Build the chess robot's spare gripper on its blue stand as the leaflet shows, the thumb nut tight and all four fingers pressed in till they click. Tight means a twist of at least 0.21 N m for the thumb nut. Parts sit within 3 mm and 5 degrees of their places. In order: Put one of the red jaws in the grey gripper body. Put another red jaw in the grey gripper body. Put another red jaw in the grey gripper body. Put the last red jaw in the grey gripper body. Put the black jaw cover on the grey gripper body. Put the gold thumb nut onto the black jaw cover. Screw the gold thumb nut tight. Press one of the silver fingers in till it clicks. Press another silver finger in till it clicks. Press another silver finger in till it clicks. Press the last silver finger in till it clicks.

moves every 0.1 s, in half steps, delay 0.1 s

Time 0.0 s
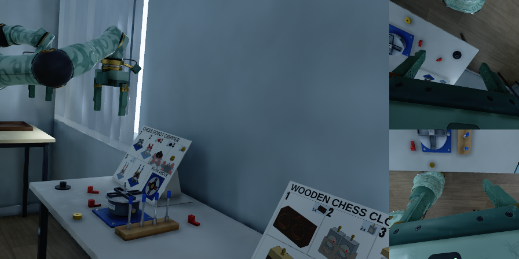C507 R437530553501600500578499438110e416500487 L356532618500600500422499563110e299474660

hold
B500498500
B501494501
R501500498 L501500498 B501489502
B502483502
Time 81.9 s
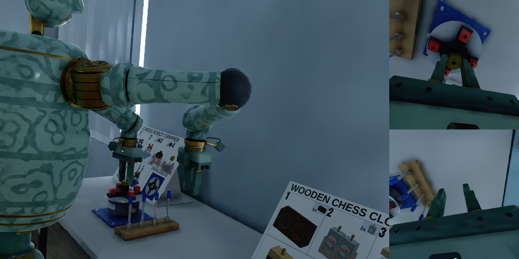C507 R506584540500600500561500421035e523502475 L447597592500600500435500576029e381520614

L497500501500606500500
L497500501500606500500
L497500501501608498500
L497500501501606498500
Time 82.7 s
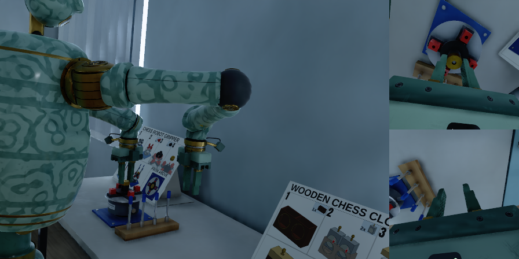C507 R506584540500600500561500421035e523502475 L447597592500600500576500565029e379528614

L497500501500608500500
L497500501500606500500
L497500501501606498500
L497500501501606498500
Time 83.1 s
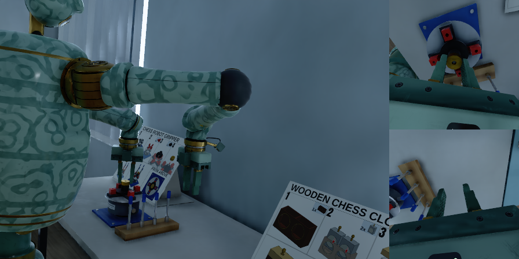C507 R506584540500600500561500421035e523502475 L447597592500600500600500492029e379531613

L497500501501606498500
L497500501500608500500
L496500500500604500500
L498500499500492500500
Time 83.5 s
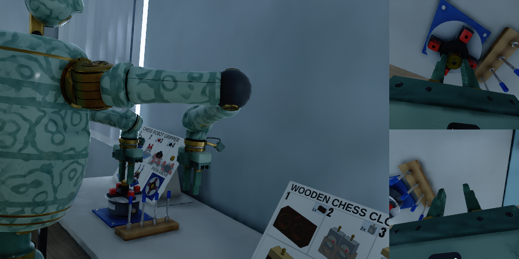C507 R506584540500600500561500421035e523502475 L447597592500600500566500425029e378534612

hold
hold
hold
L499498502500498500500
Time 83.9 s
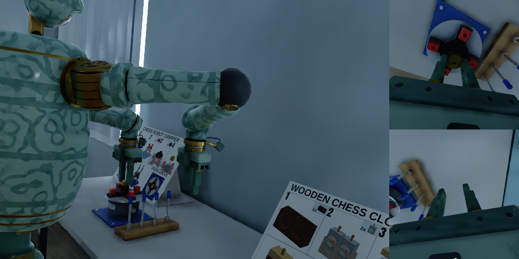C507 R506584540500600500561500421035e523502475 L447597592500600500575500434029e378534612

hold
L499498502500510500500
L499498502500524500500
L499498502500536500500
L500498500500538500500
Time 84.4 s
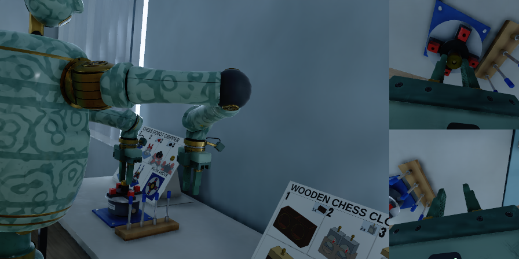C507 R506584540500600500561500421035e523502475 L447597592500600500568500427030e378534612

L498498499500528500500
hold
hold
R477486511500490500500 L498500499502504501511
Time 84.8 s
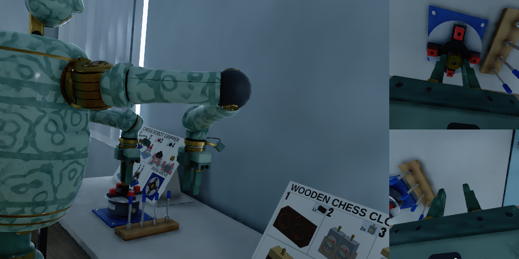C507 R506584540500600500561500421035e523502475 L447597592500600499557500418031e378535612

R451476524500478500500 L497496501
R428482537500470500500 L492474503500496500500
R412498547500464500500 L481452509500488500500
R404510550500460500500 L456444519501478498500
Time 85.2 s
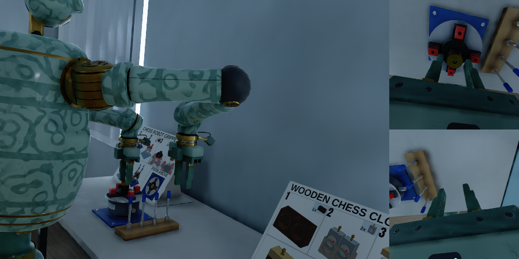C507 R494581546500600500574500432035e523500487 L446593593500600500559500419042e376531614

R402518549500460500500 L430448531500470500500
R406528549502462501500 L414458537500466500500
R416538542502464501500 L409466539499464502500
R443542528502472501500 L407474538499464502500
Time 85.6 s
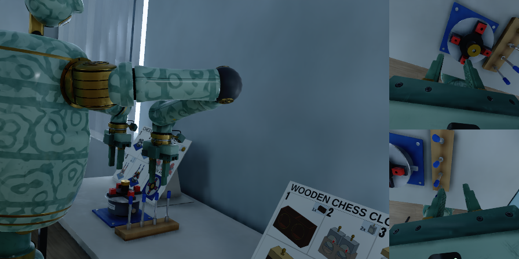C507 R474586557501600500590499456035e518503509 L431583599501600501575500433042e360523622

R469540514500482500500 L404478539499464502500
R489526504 L404482539499464502500
R497510501502498501500 L403484541499464502500
L403486541499464502500
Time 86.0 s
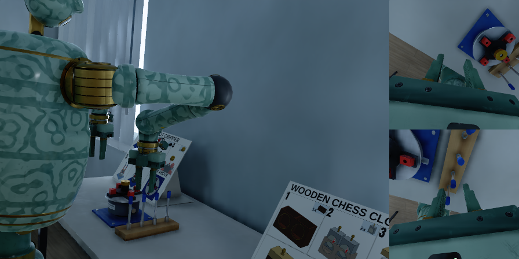C507 R468593560501600500594499467035e516507515 L412579608501600500589500455042e338518624

L404490539499464502500
L402494540500464500500
L401498542500464500500
L403506541499464502500
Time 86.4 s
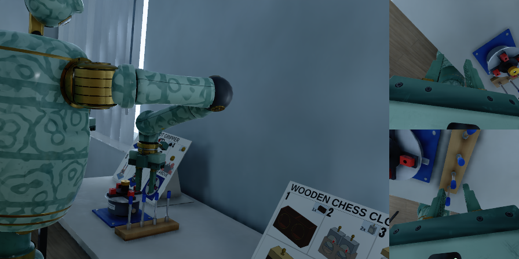C507 R468593560500600500594500467035e516507514 L391577617501600500598499480042e316516620

L414514537499468502500
L440522525501476503500
L467526513501484503500
L487518505
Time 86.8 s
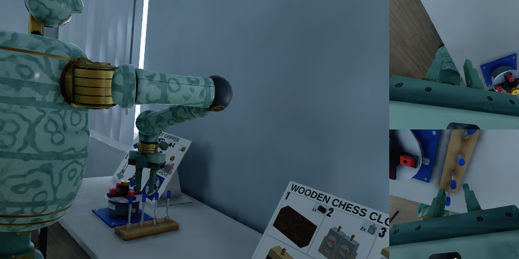C507 R468593560500600500594500467035e516507514 L376581623500600500600500501042e305516615

L495506502500498500500
hold
hold
R499514502
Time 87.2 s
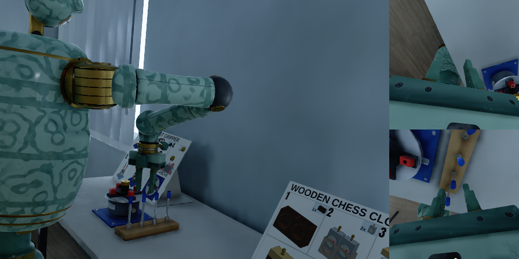C507 R468593560500600500594500467035e516507514 L375582624500600500600500503042e304516614

R500530504
R499538502
R500538500
R499532497
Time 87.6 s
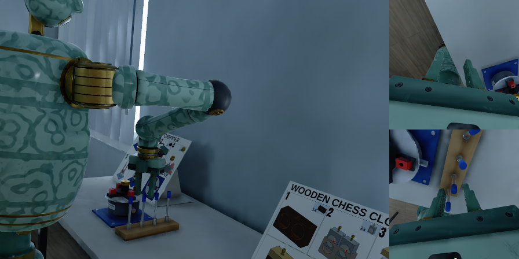C507 R468599560500600500594500467035e515512516 L375582624500600500600500503042e304516614

R501526498
R500516500
hold
hold
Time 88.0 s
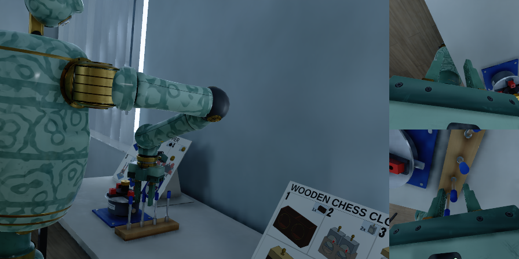C507 R468604560500600500594500467035e515514516 L375582624500600500600500502042e304516614

R499498497500500500464
hold
hold
hold
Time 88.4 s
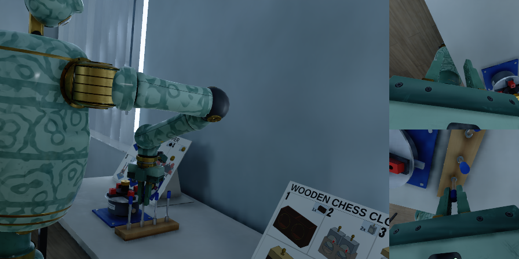C507 R468604560500600500594500467011e515514516 L375582624500600500600500502042e304516614

R500496500
R500480500500498500500
R499460502
R494438508500492500500
R488424516500486500500
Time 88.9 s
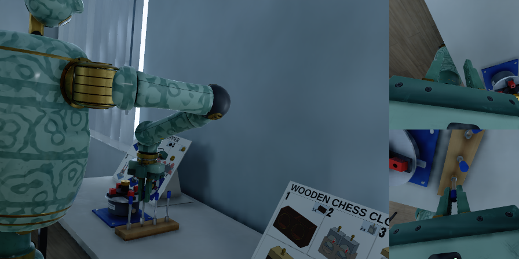C507 R468598560500600500595500468011e516509516 L375582624500600500600500502042e304516614

R477416531498484499500
R466416548498482499500
R457424564500480500500
R451436572500480500500
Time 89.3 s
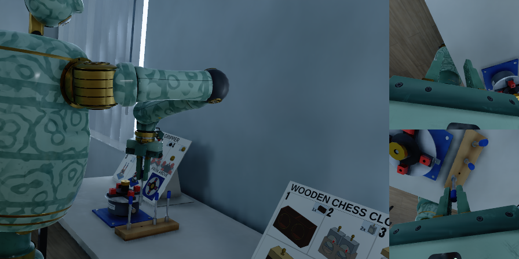C507 R462581568500600500598500481011e511498523 L375582624500600500600500503042e304516614

R446448576500480500500
R445458580502480501500
R441472583502482501500
R440484585502482501500
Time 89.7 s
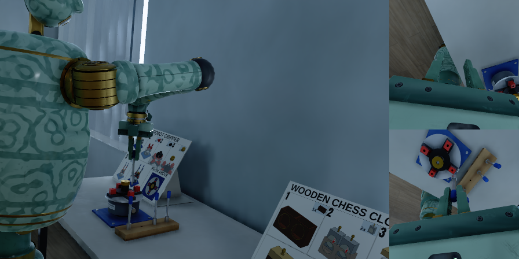C507 R451570585500600500600500495011e498495537 L375582624500600500600500502042e304516614

R442504581502480501500
R452524570502482501500
R470536545503488499500
R489538519503492499500
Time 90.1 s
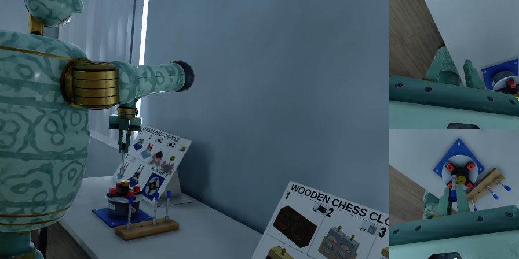C507 R439572601500600499600501508011e486501548 L375582624500600500600500503042e304516614

R498524504
R503510499
hold
hold
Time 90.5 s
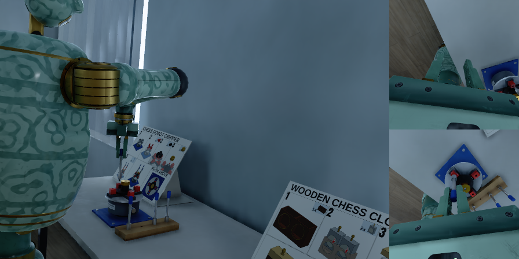C507 R439577602500600500599500511011e485503549 L375582624500600500600500502042e304516614

hold
R500504496
R501508494
R500510496498500499500
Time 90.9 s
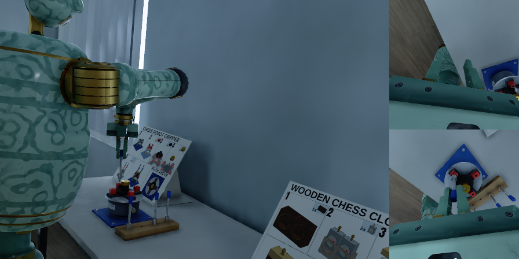C507 R439578602500600500599500511011e485504549 L375582624500600500600500503042e304516614

R501510498
R500510500
R500508500
R501508498
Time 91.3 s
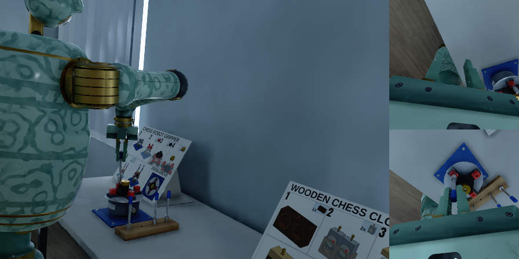C507 R439580602500600499599500511011e485505549 L375582624500600500600500503042e304516614

R501510498
R499510497
R498510499
R500510500
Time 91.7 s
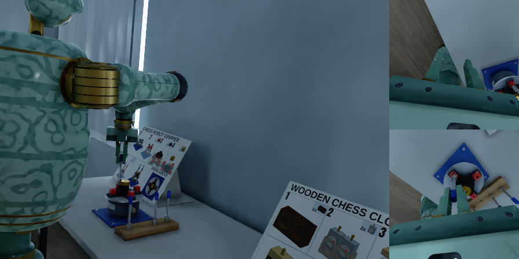C507 R439582602500600500599500511011e485506549 L375582624500600500600500502042e304516614

R501514498
R501518498
R501518498 L502500501
hold
R501514498
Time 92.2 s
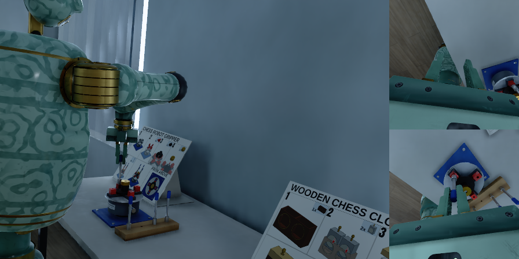C507 R439582602500600500599500511011e485507549 L375582624500600500600500502042e304516614

R501510498
R501506498
R501502498
R501498498
R501496498
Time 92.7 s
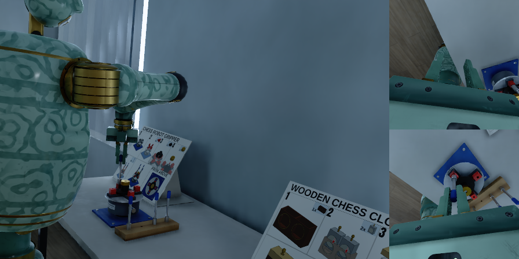C507 R439582602500600500599500511011e485507549 L375582624500600500600500503042e304516614

hold
hold
R499496497500500500513
hold
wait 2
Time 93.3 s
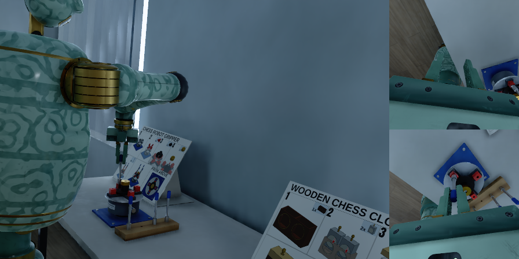C507 R439582602500600500599500511011e485506549 L375582624500600500600500503042e304516614

hold
hold
hold
R500500500
R500492500
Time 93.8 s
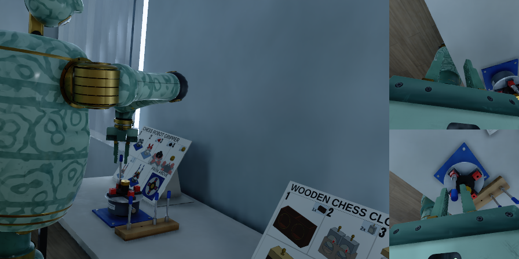C507 R439581602500600500599500511024e485506549 L375582624500600500600500503042e304516614

R500468500
R505446494
R518438484
R534450470500500500512
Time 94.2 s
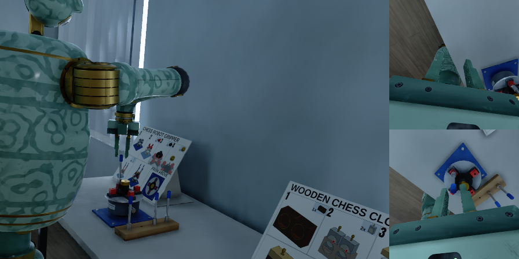C507 R440572600500600500599500511024e487500547 L375582624500600500600500502042e304516614

R556470451
R569494437
R575512434
R574524433
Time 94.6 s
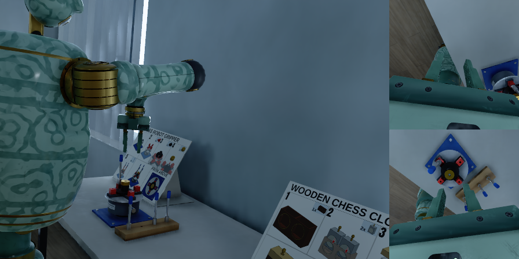C507 R454569589500600501599500511036e501497536 L375582624500600500600500503042e304516614

R573534435
R569542437
R568550439
R561556445
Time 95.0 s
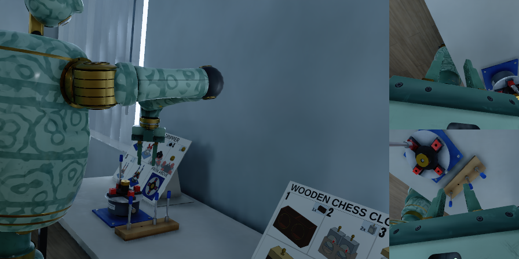C507 R469578576500600500599500511036e512502521 L375582624500600500600500503042e304516614

R552562451
R539562463
R521552479
R509534491
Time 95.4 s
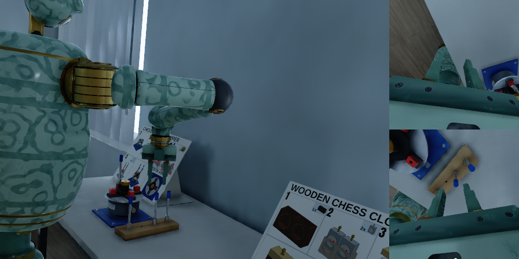C507 R477590568500600500599500511036e517510513 L375582624500600500600500503042e304516614

R502516496
hold
R500500500
hold
R500504500
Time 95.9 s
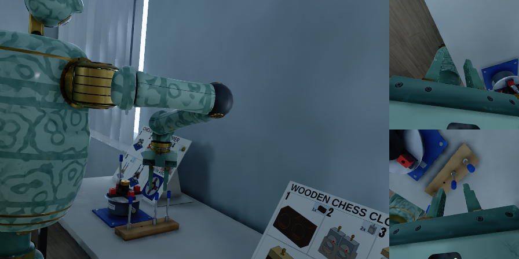C507 R478593568500600500599500511036e517511513 L375582624500600500600500502042e304516614

R498518499
R497532501
R499538502
R500538500
